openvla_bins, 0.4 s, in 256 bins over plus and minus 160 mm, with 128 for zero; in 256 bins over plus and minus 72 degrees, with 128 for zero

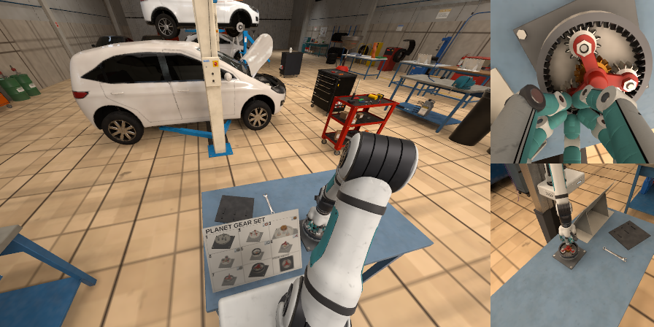R 351 327 841, 0 78 63, 46 56 -69, 12, tips 0 -14 145, 13 -6 146, 7 12 146, -8 11 145, -13 -4 146. Base. Camera 883, 0 -78 -63

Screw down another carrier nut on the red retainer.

128 127 128 128 67 78 28 128 126 129 129 128 129 129 129 129 128 129 129 127 128 129 128 128 128
